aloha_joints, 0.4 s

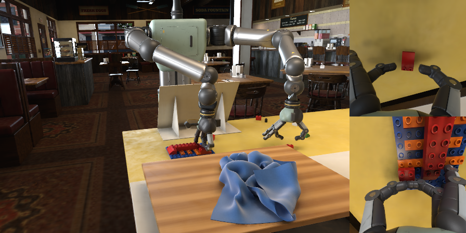R joints 81 -7 -112 55 -69 4 -31, 556 44 20, -1 -2 -100, -99 -11 1, 0, tips 0 -9 127, 23 82 143, 0 4 129, -23 85 142. L joints 84 50 -110 74 -66 3 2, 561 413 37, 0 0 -100, 40 92 0, 44, tips 0 31 129, 23 -103 129, 0 -30 131, -23 -100 131. Torso joints 745. Base. Camera 1564 -205 450, -96 11 -26, 12 99 -3
[1.467, 0.880, -1.913, 1.298, -1.145, 0.049, 0.032, 0.35, 0.000, 0.031, 0.129, 0.023, -0.103, 0.129, 0.000, -0.030, 0.131, -0.023, -0.100, 0.131, 1.417, -0.118, -1.960, 0.966, -1.202, 0.077, -0.549, 0.00, 0.000, -0.009, 0.127, 0.023, 0.082, 0.143, 0.000, 0.004, 0.129, -0.023, 0.085, 0.142, 0.745, 0.000, 0.000, 0.000]

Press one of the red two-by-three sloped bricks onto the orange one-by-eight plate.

[1.469, 0.877, -1.913, 1.292, -1.148, 0.052, 0.030, 0.35, 0.000, 0.031, 0.128, 0.023, -0.102, 0.129, 0.000, -0.031, 0.131, -0.023, -0.103, 0.128, 1.400, -0.103, -1.964, 0.985, -1.173, 0.045, -0.535, 0.00, 0.000, -0.004, 0.126, 0.023, 0.079, 0.145, 0.000, -0.004, 0.125, -0.023, 0.079, 0.145, 0.743, 0.000, 0.000, -0.001]
